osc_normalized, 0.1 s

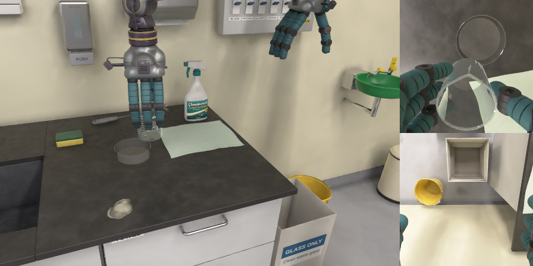R 752 42 1190, 0 0 -100, 0 100 0, 202, tips 0 -119 232, 37 116 235, 0 116 235, -37 116 235. L 666 696 1023, -2 -2 -100, 97 -26 -1, 72, tips 0 52 232, 37 -34 234, 0 -49 235, -37 -35 234. Camera -264 894 1444, 82 -34 -46, -37 -93 3

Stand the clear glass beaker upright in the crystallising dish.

[0.000, 0.002, 0.000, 0.000, 0.000, 0.000, -1.00, 0.000, 0.000, 0.000, 0.000, 0.000, 0.000, 0.000, 0.000, 0.000, 0.000, 0.000, 0.000, 0.072, 0.115, 0.004, -0.004, 0.005, 0.107, 0.43, 0.000, 0.000, 0.000, 0.000, 0.000, 0.000, 0.000, 0.000, 0.000, 0.000, 0.000, 0.000]
